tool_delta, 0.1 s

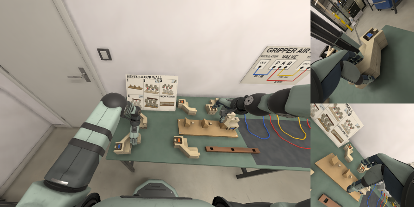R 309 414 306, 0 100 0, 4 0 100, 77, tips 12 -7 104, 18 81 107, 3 85 105, -10 85 102. L -148 684 294, -7 100 0, 0 0 100, 53, tips 14 -8 105, 17 -74 105, 3 -74 105, -10 -74 102. Base. Camera 728, 0 75 66, 100 0 0

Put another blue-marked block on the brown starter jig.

Rt500500501i500504499m500499500r500501499 L495502496500499494485t502457486i500525496m500515498r500506500 B500500500
